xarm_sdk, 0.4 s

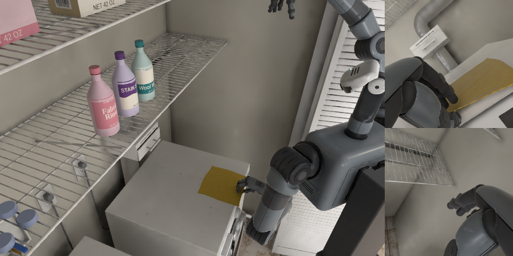R 511 2 1692, 0 0 -100, 100 0 0, 96, tips 17 -13 122, 29 106 124, 6 107 125, -18 107 121. L 396 146 868, 44 42 -79, -56 -56 -61, 13, tips 17 -30 124, 25 -59 125, 6 -60 125, -14 -59 121. Camera -411 765 1955, 75 -32 -58, -38 -92 1
right.set_servo_cartesian([511.0, 2.4, 1691.6, -180.0, 0.0, 90.0])
right.set_gripper_position(850)
right.move_thumb(16.8, -12.7, 121.9)
right.move_index(29.1, 105.9, 123.5)
right.move_middle(5.6, 107.0, 124.6)
right.move_ring(-18.0, 106.8, 121.1)
left.set_servo_cartesian([395.6, 146.1, 867.8, -142.5, -0.5, -45.7])
left.set_gripper_position(114)
left.move_thumb(16.8, -30.3, 123.6)
left.move_index(24.6, -59.1, 125.0)
left.move_middle(5.6, -60.2, 124.9)
left.move_ring(-13.7, -59.3, 121.1)

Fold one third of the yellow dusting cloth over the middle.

right.set_servo_cartesian([510.8, 2.4, 1691.6, -180.0, 0.0, 90.0])
left.set_servo_cartesian([393.8, 144.6, 866.2, -145.8, -0.4, -45.7])
left.set_gripper_position(0)
left.move_thumb(16.8, -38.4, 123.6)
left.move_index(23.3, -48.9, 124.2)
left.move_middle(5.6, -50.7, 124.0)
left.move_ring(-13.4, -50.5, 121.2)
